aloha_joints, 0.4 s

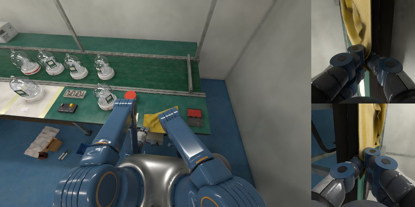R joints -21 114 -29 115 14 -109 23, 380 -113 16, 92 21 -32, 32 0 95, 0, tips 0 -7 117, 16 7 119, -16 10 120. L joints 6 103 -17 115 -13 -109 -9, 380 110 17, 93 -21 -31, -32 0 -95, 0, tips 0 12 118, 16 -4 118, -16 -3 117. Torso joints 276. Camera 50 7 849, 56 6 -83, 10 -99 0
[0.103, 1.793, -0.291, 2.011, -0.235, -1.906, -0.155, 0.00, 0.000, 0.012, 0.118, 0.016, -0.004, 0.118, -0.016, -0.003, 0.117, -0.368, 1.985, -0.504, 2.013, 0.244, -1.899, 0.409, 0.00, 0.000, -0.007, 0.117, 0.016, 0.007, 0.119, -0.016, 0.010, 0.120, 0.276]

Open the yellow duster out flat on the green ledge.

[0.086, 1.739, -0.283, 2.063, -0.230, -1.879, -0.151, 0.00, 0.000, -0.002, 0.110, 0.015, 0.005, 0.113, -0.015, 0.005, 0.112, -0.388, 1.942, -0.518, 2.058, 0.221, -1.880, 0.420, 0.00, 0.000, 0.006, 0.109, 0.015, 0.000, 0.116, -0.015, 0.000, 0.116, 0.276]
